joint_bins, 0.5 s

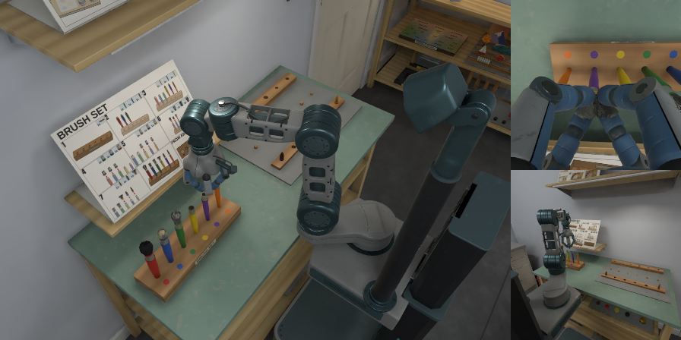R joints -40 16 -1 102 1 80 -24, 477 238 238, 0 -1 -100, 67 74 -1, 13, tips 0 -15 156, 15 0 157, 0 17 156, -17 0 157. Torso joints 594. Base. Camera -86 751 1184, 39 -52 -76, -80 -60 0

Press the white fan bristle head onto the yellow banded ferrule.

121 119 160 104 128 120 144 0 128 128 128 128 128 129 128 128 128 128 128 128 128 128 128 128
